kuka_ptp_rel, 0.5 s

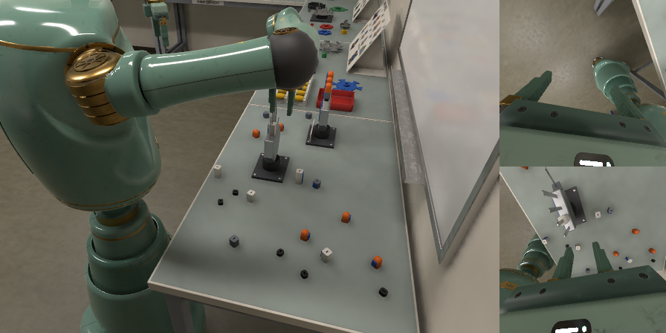R joints 109 32 -104 101 -110 97 -8, 471 -129 257, 1 0 -100, 71 -70 0, 36. L joints -33 80 59 128 151 -142 87, 292 438 304, 0 0 -100, 0 -100 0, 110. Torso joints 366. Base. Camera 46 -850 711, 33 72 -61, 91 -42 0

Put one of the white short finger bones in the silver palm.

R: PTP_REL {A1 -4.57, A2 16.87, A3 -4.15, A4 6.37, A5 -5.74, A6 -5.13, A7 5.88}
